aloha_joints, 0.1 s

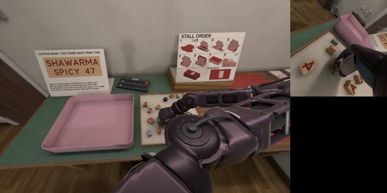R joints 74 127 -114 140 101 -30 -55, 181 -309 29, 0 0 -100, 70 72 0, 19, tips 13 18 104, 13 61 105, 5 36 62, -9 34 56, -18 33 50. Torso joints 605. Base. Head -49 49. Camera 100 -62 524, 43 -50 -75, -76 -65 0
[1.284, 2.223, -1.990, 2.439, 1.767, -0.527, -0.961, 0.23, 0.013, 0.018, 0.104, 0.013, 0.061, 0.105, 0.005, 0.036, 0.062, -0.009, 0.034, 0.056, -0.018, 0.033, 0.050, 0.605, 0.000, 0.000, 0.000, -0.860, 0.849]

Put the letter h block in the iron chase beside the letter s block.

[1.284, 2.223, -1.990, 2.439, 1.768, -0.527, -0.961, 0.17, 0.013, 0.020, 0.104, 0.013, 0.056, 0.105, 0.005, 0.036, 0.063, -0.009, 0.034, 0.056, -0.018, 0.032, 0.049, 0.605, 0.000, 0.000, 0.000, -0.858, 0.849]
